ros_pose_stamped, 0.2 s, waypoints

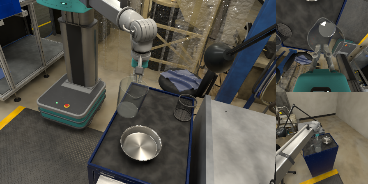R 667 747 185, -1 2 -100, 28 -96 -2, 6. Camera 1250 860 609, -76 -14 -63, -27 95 12
pose: {position: {x: 0.6670, y: 0.7465, z: 0.1854}, orientation: {x: -0.990, y: -0.139, z: 0.006, w: 0.011}}
gripper: {position: 0.0061}

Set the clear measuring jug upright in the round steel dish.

pose: {position: {x: 0.6654, y: 0.7675, z: 0.1857}, orientation: {x: -0.994, y: -0.104, z: 0.003, w: -0.035}}
gripper: {position: 0.0427}
